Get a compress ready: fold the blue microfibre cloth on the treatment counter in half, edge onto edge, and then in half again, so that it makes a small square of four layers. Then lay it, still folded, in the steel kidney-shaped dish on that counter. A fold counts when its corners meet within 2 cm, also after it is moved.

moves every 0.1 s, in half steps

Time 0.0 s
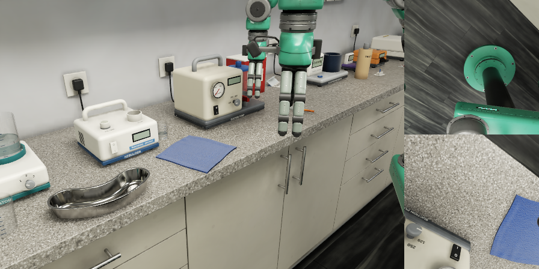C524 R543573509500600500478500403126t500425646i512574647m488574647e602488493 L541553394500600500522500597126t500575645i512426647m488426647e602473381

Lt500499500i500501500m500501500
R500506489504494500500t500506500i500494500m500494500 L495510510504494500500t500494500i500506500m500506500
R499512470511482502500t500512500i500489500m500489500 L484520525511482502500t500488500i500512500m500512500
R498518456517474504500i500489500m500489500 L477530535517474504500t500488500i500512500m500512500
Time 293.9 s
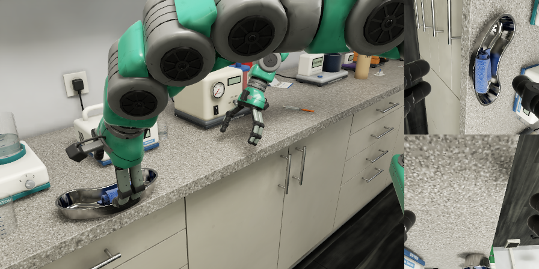C524 R527604484462586467565499424110t500436645i512563647m488563646e610518521 L460573374463583542446444563079t500549645i512452646m488452646e548504349

L525476475
L512494491502502499500
hold
L500502500
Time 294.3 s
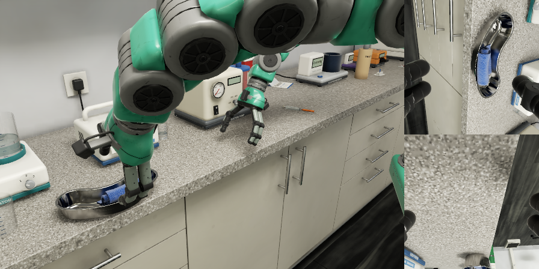C524 R527604484462586467565499424110t500436645i512563647m488563646e610518521 L464570371463582544447442562079t500549645i512452646m488452646e552502346

hold
hold
hold
hold
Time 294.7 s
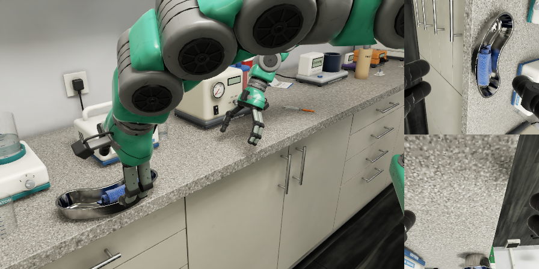C524 R527604484462586467565499424110t500436645i512563647m488563646e610518521 L464570371463582544447443563079t500549645i512452646m488452646e552502346

hold
hold
hold
hold
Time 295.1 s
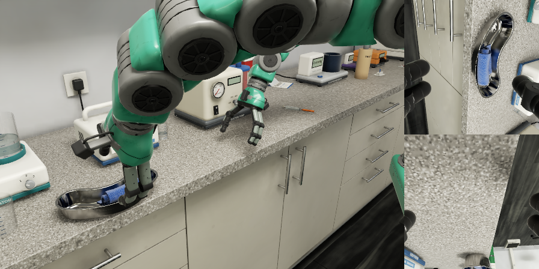C524 R527604484462586467565499424110t500436645i512563647m488563646e610518521 L464570371463582544447443563079t500549645i512452646m488452646e552502346

done
